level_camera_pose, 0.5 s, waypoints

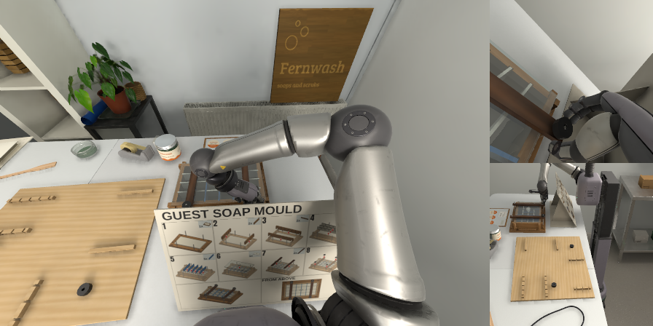R 8 459 245, 1 100 -1, 99 -1 -17, 37, tips 13 15 105, 20 64 106, 5 64 105, -8 34 55. Base. Head -6 49. Camera 563, 0 75 66, 100 0 0
R502615311501600499599499483037t500500500i500500500m500500500r500500500 B500500500 E500500

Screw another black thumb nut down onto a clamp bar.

R502615311501600499600499505037
